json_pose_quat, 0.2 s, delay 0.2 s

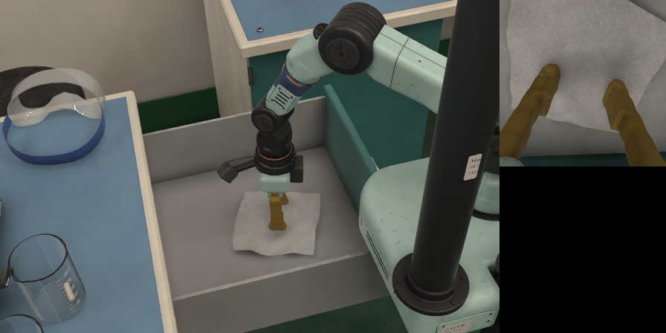R 273 247 35, -1 1 -100, 95 -33 -1, 44. Camera -449 408 889, 70 -11 -71, -23 -97 -7
{"arm": {"position": [0.273, 0.247, 0.035], "rotation": [0.005, -0.814, -0.581, 0.001], "gripper": 0.044}}

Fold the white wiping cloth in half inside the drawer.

{"arm": {"position": [0.273, 0.252, 0.024], "rotation": [0.000, -0.816, -0.578, -0.001]}}
